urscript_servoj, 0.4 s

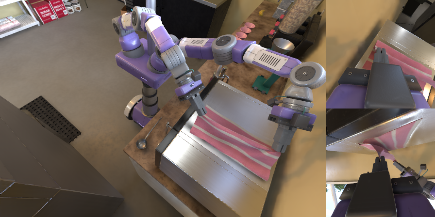R joints -75 74 -24 42 40 32 149, 314 537 366, 20 81 -55, -97 24 0, 2. L joints -84 -44 -99 32 -37 70 -41, 296 795 397, 68 28 -68, 38 -93 0, 2. Torso joints 361. Camera 648 576 825, -46 -29 -84, -61 79 6
servoj([-1.3003, 1.2865, -0.4103, 0.7296, 0.6923, 0.5541, 2.5982]) # right
rq_move(249) # right
servoj([-1.4712, -0.7730, -1.7270, 0.5503, -0.6478, 1.2163, -0.7197]) # left
rq_move(250) # left
set_torso([0.361])

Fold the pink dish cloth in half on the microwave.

servoj([-1.3114, 1.3092, -0.4557, 0.6177, 0.6661, 0.6458, 2.6815]) # right
rq_move(242) # right
servoj([-1.5008, -0.7932, -1.7284, 0.4552, -0.6512, 1.2811, -0.7718]) # left
rq_move(247) # left
